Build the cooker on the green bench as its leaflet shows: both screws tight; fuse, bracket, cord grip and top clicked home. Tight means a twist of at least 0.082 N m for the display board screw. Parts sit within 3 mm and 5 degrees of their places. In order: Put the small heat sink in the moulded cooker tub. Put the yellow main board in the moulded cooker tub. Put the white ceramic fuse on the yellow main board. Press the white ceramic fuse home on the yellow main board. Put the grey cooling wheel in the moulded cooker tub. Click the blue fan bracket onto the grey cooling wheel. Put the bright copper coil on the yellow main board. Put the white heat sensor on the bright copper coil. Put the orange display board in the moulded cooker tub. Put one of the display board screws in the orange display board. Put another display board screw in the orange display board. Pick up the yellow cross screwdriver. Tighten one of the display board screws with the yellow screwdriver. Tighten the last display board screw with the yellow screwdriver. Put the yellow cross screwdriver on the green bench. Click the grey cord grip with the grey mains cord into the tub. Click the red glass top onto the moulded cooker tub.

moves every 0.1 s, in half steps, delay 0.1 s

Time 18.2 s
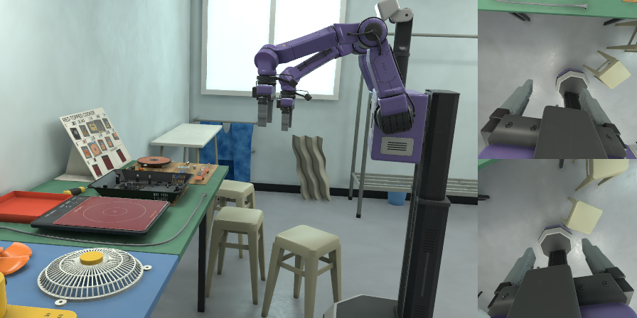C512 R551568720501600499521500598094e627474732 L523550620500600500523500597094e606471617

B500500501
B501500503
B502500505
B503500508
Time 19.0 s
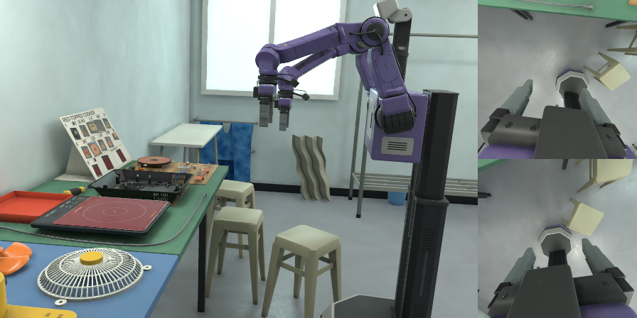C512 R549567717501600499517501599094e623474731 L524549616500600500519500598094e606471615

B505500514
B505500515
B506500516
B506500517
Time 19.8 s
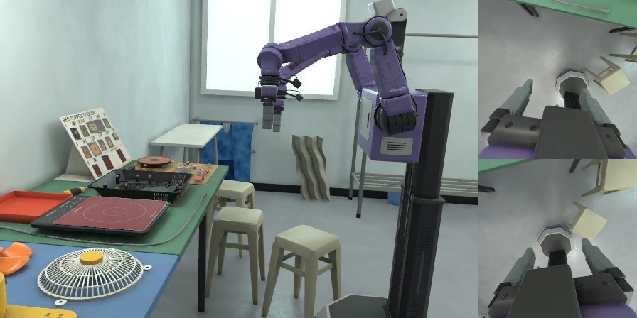C512 R540567707501600499508501600094e613474728 L525549604500600500510500600094e606471611

B506500518
B506500517
B506500517
B506500516
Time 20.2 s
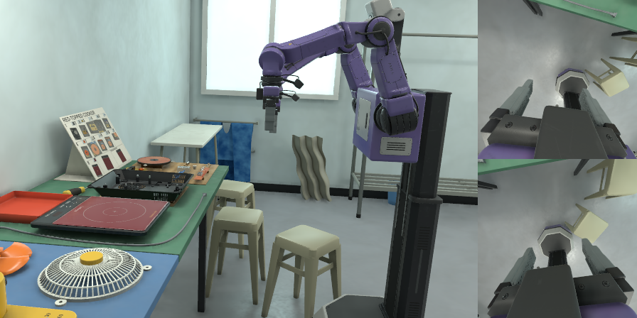C512 R536567701501600499503501600094e607474726 L525549598500600500505500600094e607471609

B505500515
B505500514
B505500513
B505500512
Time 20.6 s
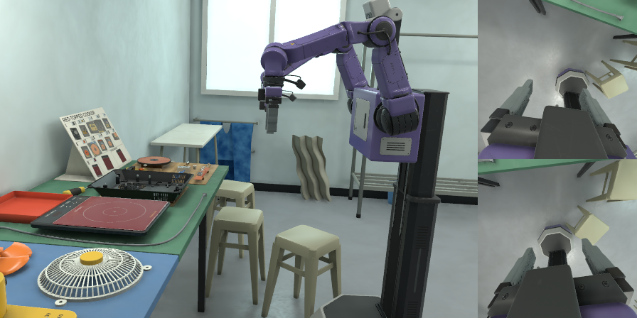C512 R532567695501600499498501600094e602474724 L527549591500600500500500600094e607471607

B504500511
B503500510
B502500508
B502500506
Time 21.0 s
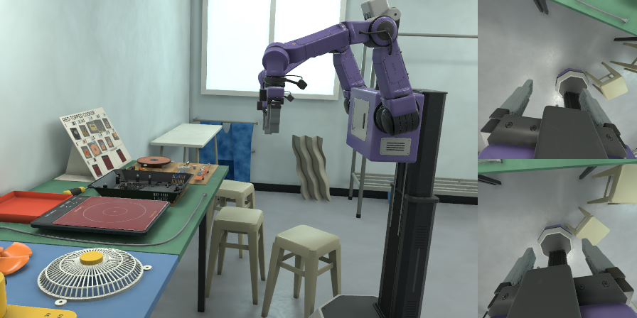C512 R529567691501600499495501600094e598474722 L528549587500600500497500600094e608471605

B502500504
hold
hold
B500500501
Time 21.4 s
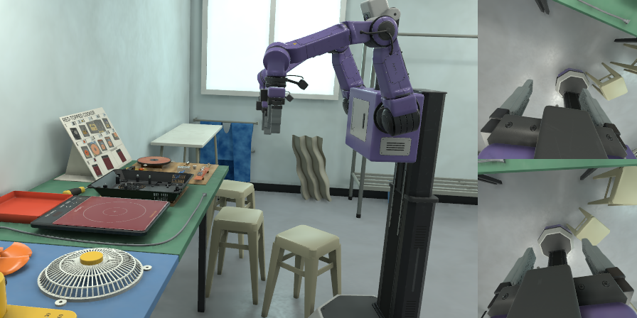C512 R529567690501600499494501600094e597474721 L528549586500600500496500600094e608471605

hold
B501500501
B501500502
B501500503
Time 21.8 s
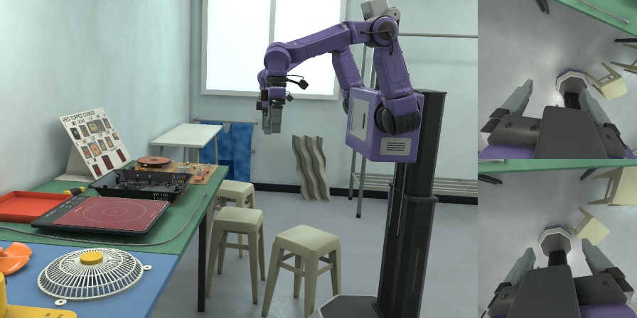C512 R529567690501600499493501600094e597474721 L528549586500600500496500600094e608471604

B501500504
B501500504
B502500504
B502500505
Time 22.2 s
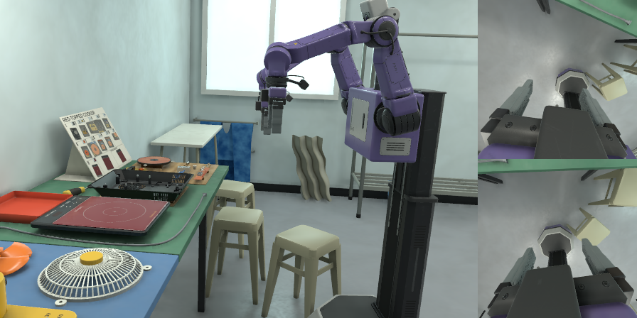C512 R528567688501600499492501600094e596474720 L529549584500600500494500600094e608471604

B502500506
B502500506
B502500506
B502500507
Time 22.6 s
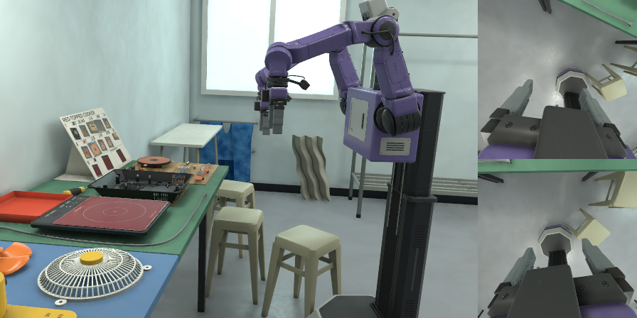C512 R527567686501600499491501600094e594474720 L529549582500600500493500600094e608471603

B503500508
B503500508
B503500508
B503500508
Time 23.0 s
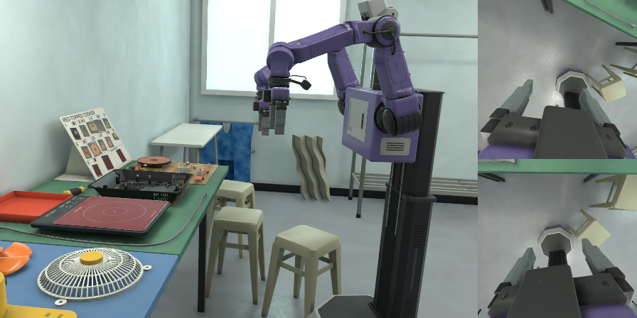C512 R525567684501600499488501599094e592474718 L530549580500600500491500600094e609471602

B503500508
B503500508
B503500509
B503500509
